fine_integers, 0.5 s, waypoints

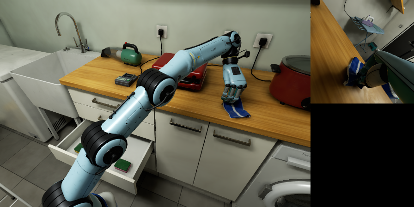R 375 -767 533, 0 0 -100, -96 26 0, 0, tips 15 47 149, 26 61 150, 4 62 150, -15 57 145, -32 60 130. Camera -63 -197 1000, 73 -29 -62, -38 -92 -2
37492,-76714,53314,19065,-24967,-52,0,1475,4674,14891,2559,6099,14986,429,6227,14962,-1479,5719,14462,-3243,5979,12998

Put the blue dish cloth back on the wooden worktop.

40896,-77672,52830,19077,-24976,-50,0,2007,6729,14117,2396,4881,14538,491,5709,14741,-1479,5714,14463,-3233,6057,12997
